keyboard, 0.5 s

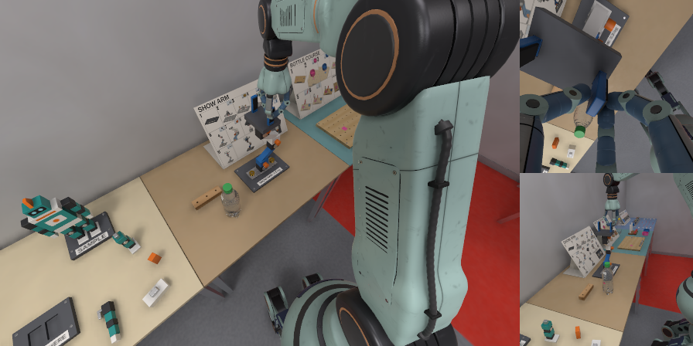R 41 414 522, 1 100 0, 63 0 -77, 12, tips 0 -27 148, 7 3 146, -7 4 146. Base. Camera 780, 0 82 58, 100 0 0

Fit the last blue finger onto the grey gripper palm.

> x12 thumb 0 27 -8 index -3 -1 0 middle 2 -3 -1
